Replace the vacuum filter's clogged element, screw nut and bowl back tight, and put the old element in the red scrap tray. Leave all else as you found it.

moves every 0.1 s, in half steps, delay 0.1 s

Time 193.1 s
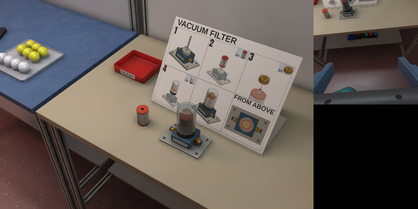C541 R467613300542568561581502442110e380531318

hold
B504500500
B514500500
B526500500
B537500500
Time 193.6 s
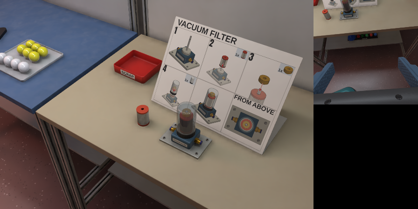C541 R468613303542567561581502442110e381531321

B544500500
B546500500
B543500500
B535500500
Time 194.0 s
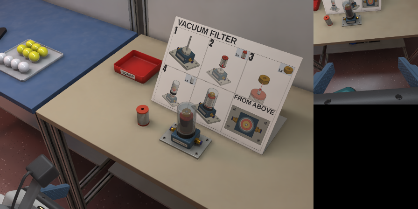C541 R474613321542568561581502442110e386531337

B524500500
hold
hold
hold
